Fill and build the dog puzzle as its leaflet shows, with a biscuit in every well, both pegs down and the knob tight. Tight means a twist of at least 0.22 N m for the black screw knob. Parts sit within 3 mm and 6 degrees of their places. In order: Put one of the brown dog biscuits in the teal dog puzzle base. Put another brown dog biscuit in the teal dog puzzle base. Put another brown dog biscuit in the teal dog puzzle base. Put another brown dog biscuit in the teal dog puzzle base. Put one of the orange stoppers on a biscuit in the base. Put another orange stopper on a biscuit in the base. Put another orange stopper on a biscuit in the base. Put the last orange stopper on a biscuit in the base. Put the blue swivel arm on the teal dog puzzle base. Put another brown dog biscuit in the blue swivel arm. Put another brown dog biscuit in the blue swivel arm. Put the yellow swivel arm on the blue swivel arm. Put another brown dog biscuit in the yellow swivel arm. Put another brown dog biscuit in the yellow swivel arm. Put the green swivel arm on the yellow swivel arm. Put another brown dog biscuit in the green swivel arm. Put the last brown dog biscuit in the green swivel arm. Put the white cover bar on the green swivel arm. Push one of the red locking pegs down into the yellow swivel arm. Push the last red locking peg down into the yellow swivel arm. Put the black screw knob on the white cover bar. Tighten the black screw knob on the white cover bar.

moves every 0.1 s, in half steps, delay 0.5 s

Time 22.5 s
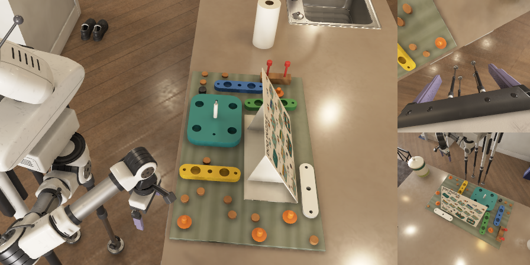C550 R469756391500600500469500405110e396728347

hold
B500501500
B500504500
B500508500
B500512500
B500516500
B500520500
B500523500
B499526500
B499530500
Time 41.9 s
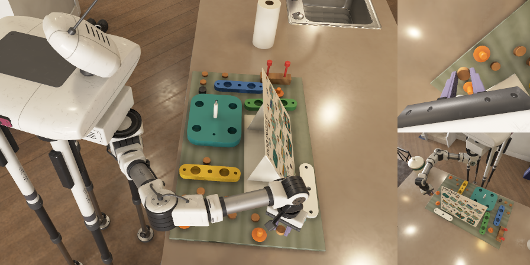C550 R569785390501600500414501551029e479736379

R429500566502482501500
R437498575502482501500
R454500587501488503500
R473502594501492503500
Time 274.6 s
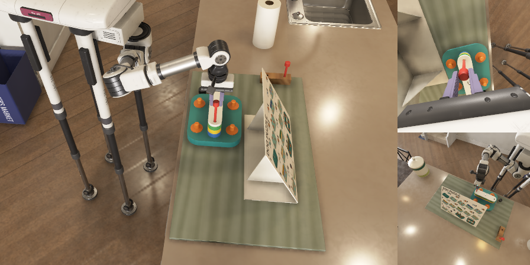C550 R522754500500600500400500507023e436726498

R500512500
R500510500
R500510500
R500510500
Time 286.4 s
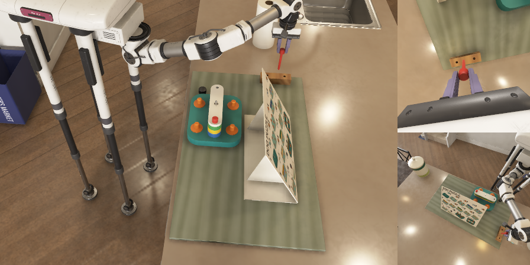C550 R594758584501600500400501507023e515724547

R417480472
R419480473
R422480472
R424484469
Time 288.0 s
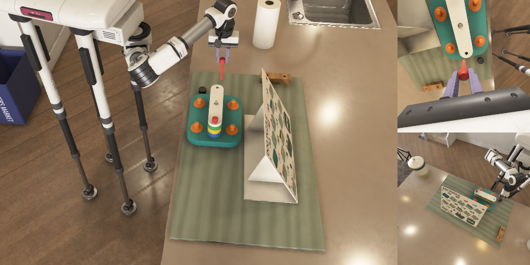C550 R527746551501600501400501507023e458719503

hold
hold
R501502503
R503506504499498502500
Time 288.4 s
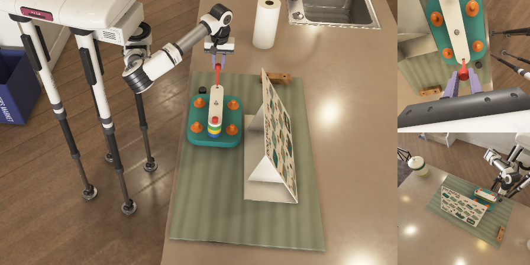C550 R525750548500600500400500507023e453723501

R504508502
R502510501
R500510500
R500510500
R500510500
R500512500
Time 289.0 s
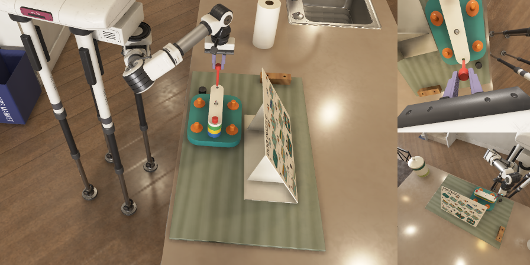C550 R525751549500600500400500506023e454723501

R500512500
R500510500
R500510500
R500510500
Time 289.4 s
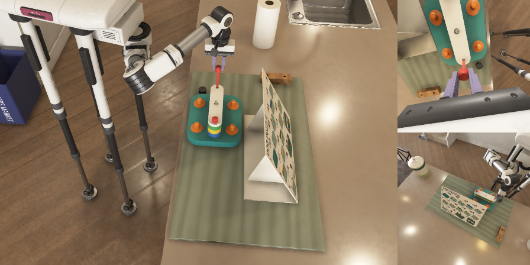C550 R525754549500600500400500506023e454724500

R500510500
R500510500
R500512500
R500512500
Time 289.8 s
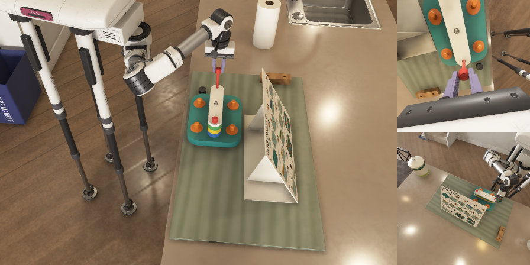C550 R525756549500600500400500506023e454725500

R500510500
R500510500
R500510500
R500510500
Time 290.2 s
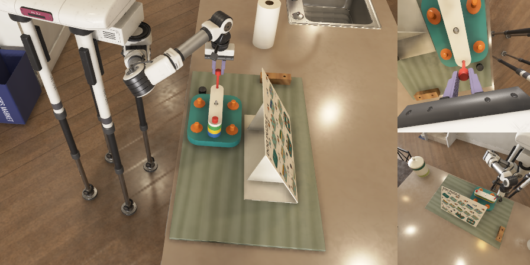C550 R525758549500600500400500506023e454726499

R500512500
R500512500
R500510500
R500510500
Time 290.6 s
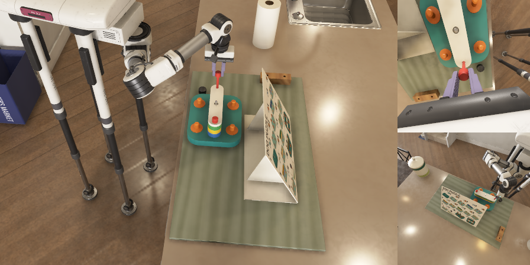C550 R525761549500600500400500506023e454727499

R500510500
R500510500
R500510500
R498512499
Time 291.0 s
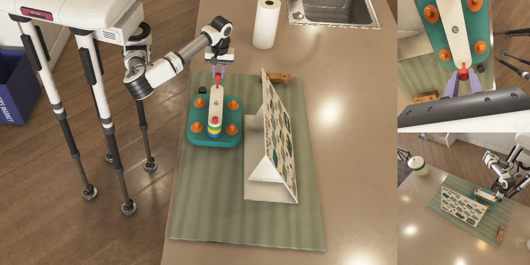C550 R525763549500600500400500506023e454728499

R498512499
R500510500
R500510500
R500510500
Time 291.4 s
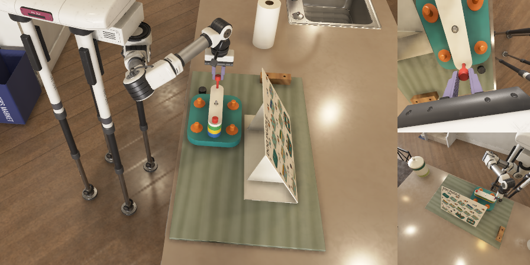C550 R525765549500600500400500506023e454729498

R500510500
R500510500
R500512500
R500512500
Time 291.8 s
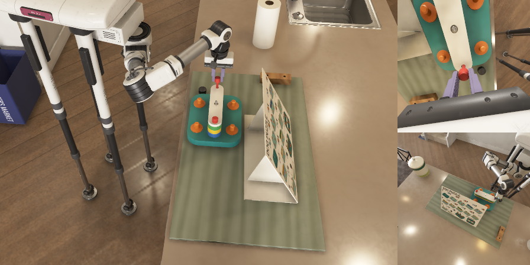C550 R525768549500600500400500507023e453731498

R500510500
R500510500
R500510500
R500510500
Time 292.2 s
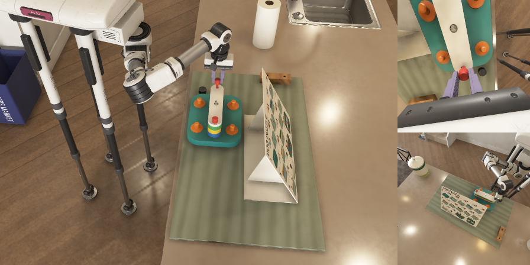C550 R525770549500600500400500506023e453732497

R500510500
R500512500
R500512500
R500510500
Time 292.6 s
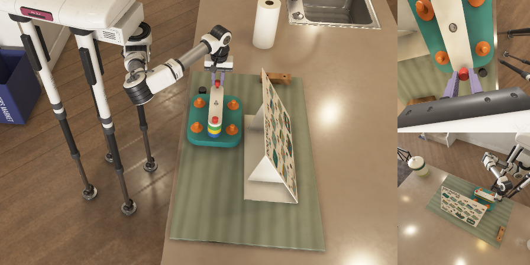C550 R525773549500600500400500507023e453733497

R500510500
R500510500
R500508500
hold
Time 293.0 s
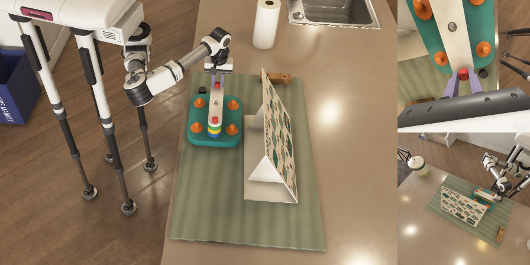C550 R525775549500600500400500506023e453734497

R500500500
hold
hold
hold
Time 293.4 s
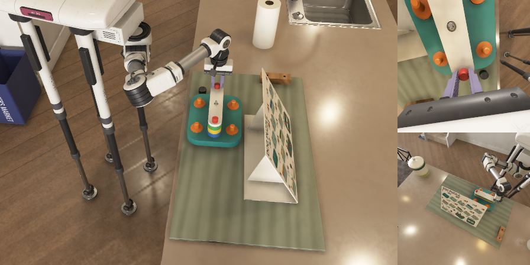C550 R525777549500600500400500507023e453735496

hold
R500500500500500500523
hold
hold
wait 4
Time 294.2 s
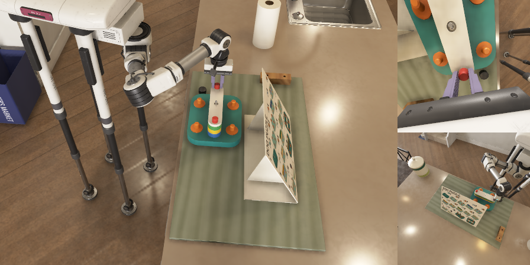C550 R525777549500600500400500506023e453735496

hold
R500480500500492500500
R499460502500484500505
R490458519500474500500e494460511
R475468539500468500503e491454513
R461488556500466500500e499478506
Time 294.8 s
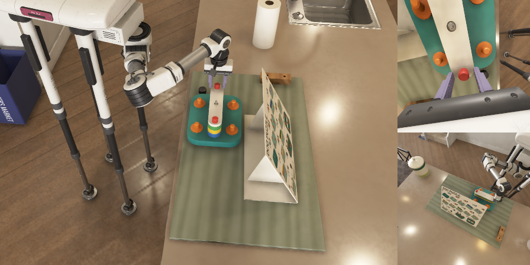C550 R525777549500600500400500506046e453735496

R455508567500466500500e511502501
R459528564500468500500e516512499
R464544555502474501500
R473564538502484501500
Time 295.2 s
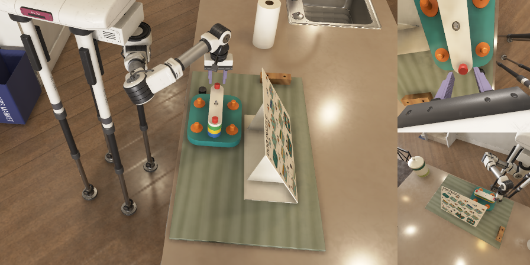C550 R524770550500600500400500495046e453731498

R484582521
R492582511
R494574506
R495556504500500500504
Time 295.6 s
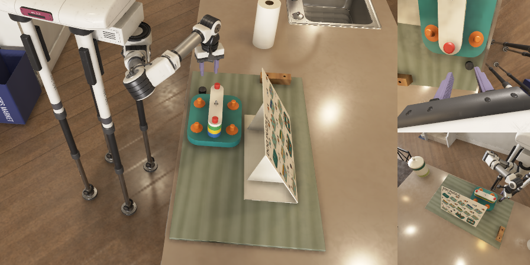C550 R515771563500600499405500470049e454729498

R496538503
R497518501
hold
R500500500500500500497
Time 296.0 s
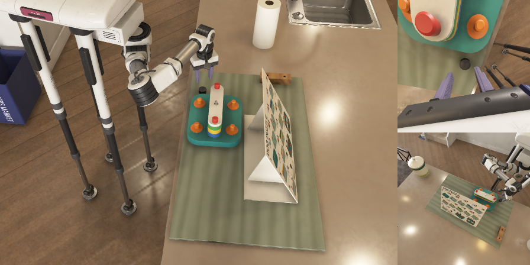C550 R511787569500600500407500463049e457735497

hold
hold
hold
hold
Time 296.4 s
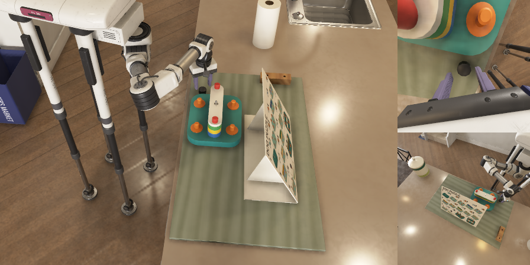C550 R510796570500600500407500463053e458739496

hold
R500514500
R500528500500502500496
R500532500
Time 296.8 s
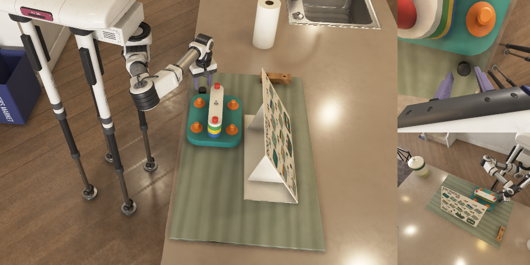C550 R510796570500600500407500463050e458739496

R500528500
R498518499501500498506
hold
hold
hold
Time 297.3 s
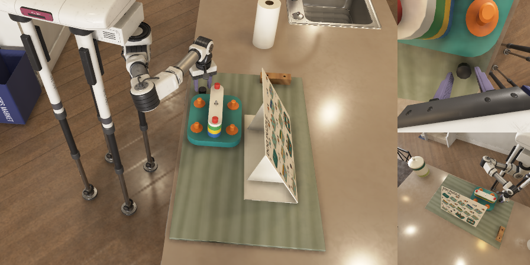C550 R510799570500600500407500463050e458741496

hold
hold
R500500500500500500495
hold
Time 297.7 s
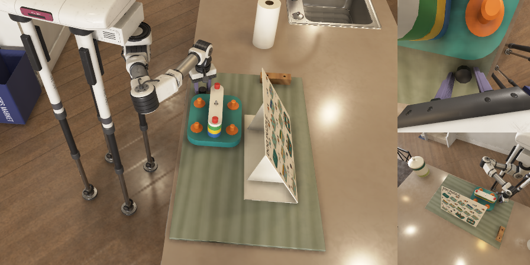C550 R510803570500600500407500464046e457743495

hold
R500500500500500500495
hold
R500500500500500500495
hold
R500500500500500500495
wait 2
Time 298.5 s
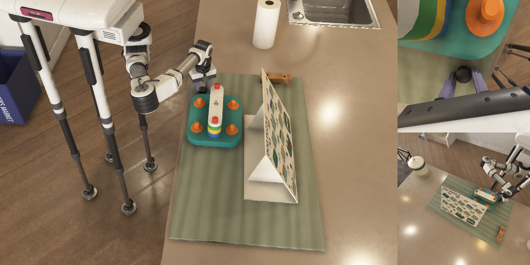C550 R510803570500600500407501464036e457743495

R500480500500496500500
R500458500500494500500
R498436499499490502500
R498420499499488502500
R499412497500488500500
R502414492500486500500
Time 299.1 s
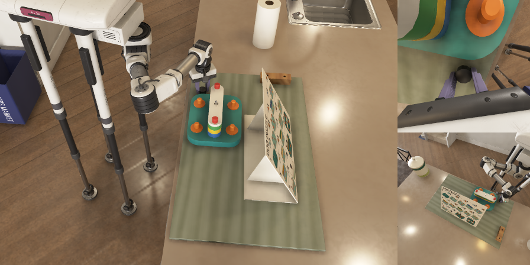C550 R510803570500600500407501463035e457743495

R505426482502478501500
R509438475501470503500e493492501
R512450465499468502500e478478502
R511458458498466499500e471474503
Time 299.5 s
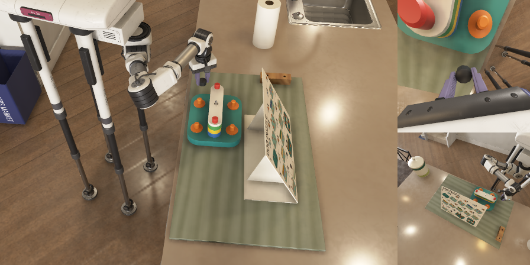C550 R509788570500600500410500456035e456737496

R511464454500466500500e464476504
R513470450500466500500e472488501
R515480447500466500500e479500498
R518488444500464500500e475494500
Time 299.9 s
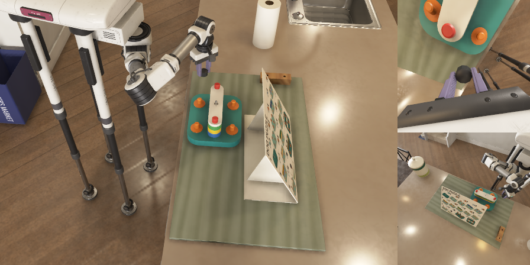C550 R511772565500600501420500441035e455734497

R518494441498464499500e476492503
R518496441498466499500e476490503
R518500441500466500500e483500498
R518502440500466500500e485500499
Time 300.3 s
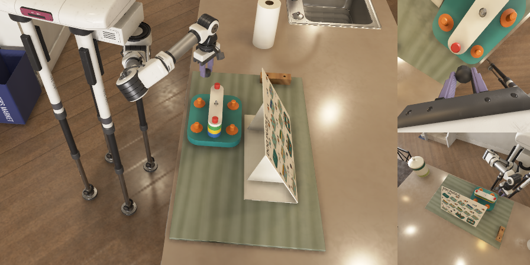C550 R514765555500600501438500422035e448729497

R517504439498466499500e486496501
R518504440498466499500e494506499
R516510448498470499500
R513520459498478499500
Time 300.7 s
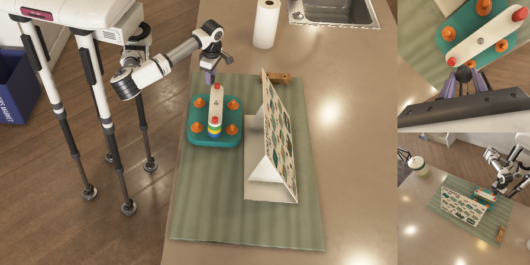C550 R517764544500600501457500410035e443728497

R505528478500488500500
R499530493
R498518499
R500506500
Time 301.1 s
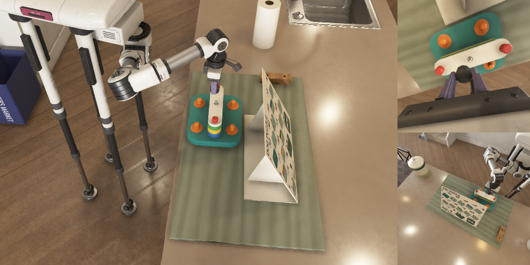C550 R521764530499600501482500402035e440729497

hold
hold
hold
R500502500
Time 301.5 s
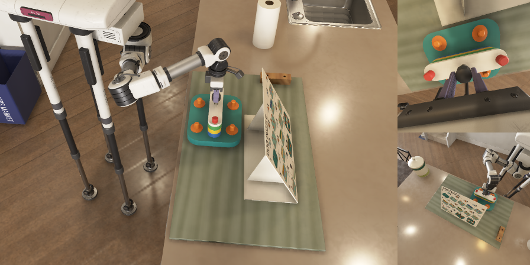C550 R522770525499600500493500400035e440734496

R500506500
R502508501498498499500
R502506501
R500506500500500500500
R500506500
R500506500
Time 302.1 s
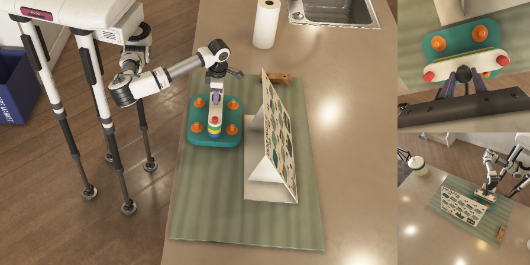C550 R523771525500600500493500400035e440735495

R500506500
R500508500
R500508500
R500506500
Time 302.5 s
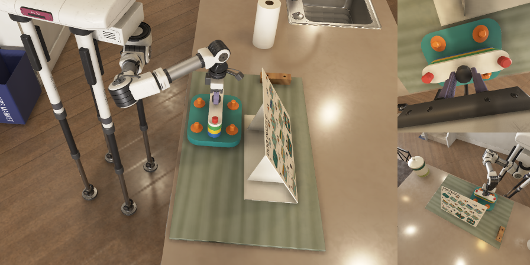C550 R523772525500600500493500400035e440735495

R500506500
R500506500
R500506500
R500500500
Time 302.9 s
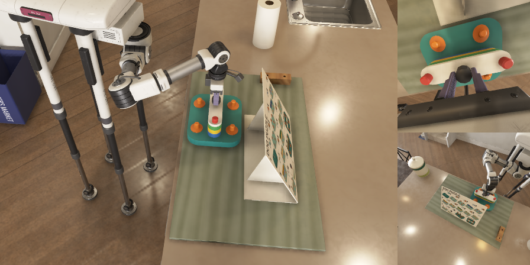C550 R523774525500600500493500400035e440736495

hold
hold
hold
hold
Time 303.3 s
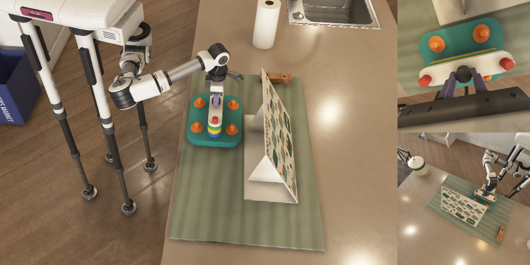C550 R523775525500600500493500400035e440737495

R500500500500504500500
R500500500500532500500
R500502500500564500500
R500502500500580500500
R500504500500582500500
R500504500500582500500
R500504500500582500500
R500504500500582500500
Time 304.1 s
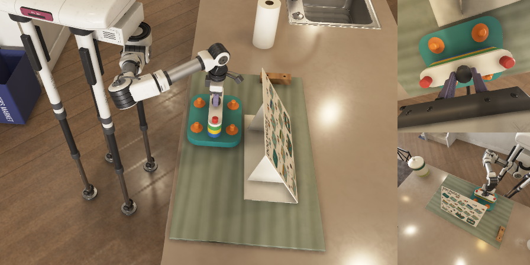C550 R523775525500600500483500401035e440736495

R500504500500582500500
R500502500500584500500
R500502500500584500500
R500504500500582500500
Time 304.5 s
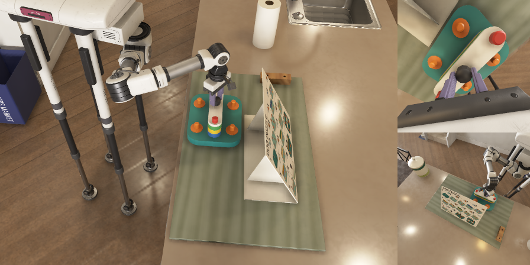C550 R523775525500600500430500429035e438730497

R498504499500582500500
R498502499500582500500e496486507
R498502499500582500500e498502499
R498502499500584500500e501502498
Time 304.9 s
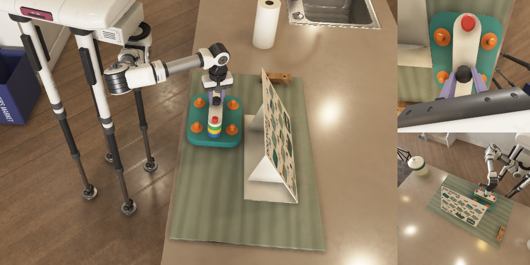C550 R523775525500600500401500484035e436723499

R498504499500584500500e500500500
R498502499500582500500e499496502
R498502499500582500500e499498502
R498502499500582500500e499498502
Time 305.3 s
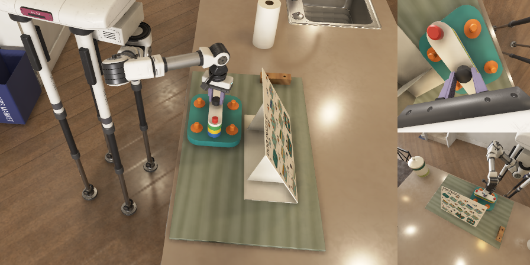C550 R523775525500600500411500545035e435718502

R498502499500582500500e499500502
R498502499500584500500e499498502
R497502501500584500500e499498502
R497502501500582500500e499496502
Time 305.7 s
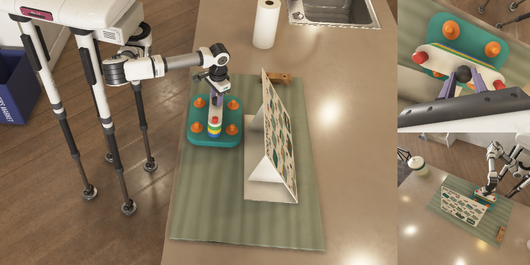C550 R523775525500600500454500589035e435717502

R497502501500582500500e500498500
R497504501500582500500e502498501
R500500500500474500500e500502500
hold
